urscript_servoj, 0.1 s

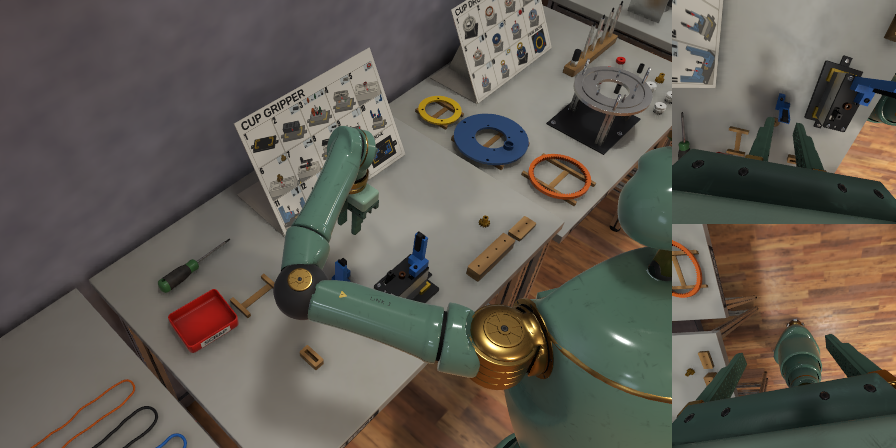R joints 141 84 -111 131 -119 130 -129, 330 -360 233, -1 0 -100, -77 -64 0, 110. L joints 99 62 -79 99 -132 125 -64, 488 355 186, 0 0 -100, -84 -54 0, 27. Torso joints 305. Base. Camera -325 598 1184, 62 -17 -76, -26 -97 0
servoj([2.4582, 1.4643, -1.9349, 2.2846, -2.0798, 2.2661, -2.2458]) # right
rq_move(0) # right
servoj([1.7222, 1.0817, -1.3840, 1.7324, -2.3104, 2.1894, -1.1221]) # left
rq_move(191) # left
set_torso([0.305])
set_base([0.000, 0.000, 0.0000])

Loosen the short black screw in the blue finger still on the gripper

servoj([1.7463, 1.0805, -1.3427, 1.8230, -2.3236, 2.2806, -0.8849]) # left
set_base([0.000, 0.000, -0.0002])
